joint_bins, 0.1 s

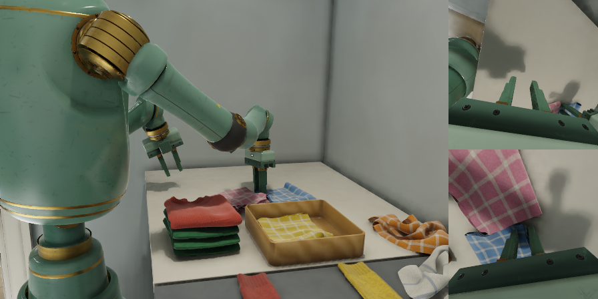R joints 57 5 -52 57 75 -118 91, 546 -105 816, -2 -11 -99, 23 97 -11, 22. L joints 9 7 -37 127 47 -138 -19, 360 93 862, 35 -2 -94, 89 -30 34, 30. Torso joints 348. Base. Camera -233 -977 1222, 58 78 -24, 81 -59 1

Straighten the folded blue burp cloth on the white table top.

127 129 128 130 128 126 130 39 128 128 128 128 128 128 128 70 128 128 128 128
